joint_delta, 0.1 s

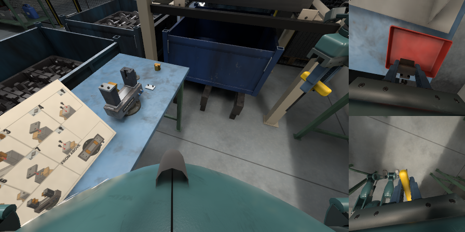R joints 101 73 -80 109 -80 108 -151, 392 -358 331, 0 0 -100, 17 -99 0, 16. L joints 99 93 -116 73 -85 73 47, 312 659 114, 0 -1 -100, -93 37 0, 40. Torso joints 401. Base. Head -1 51. Camera 105 -1 564, 63 -1 -77, -1 -100 0

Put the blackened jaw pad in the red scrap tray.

R500502500501500500499484 L440463453471551402491490 B500500500 E500500
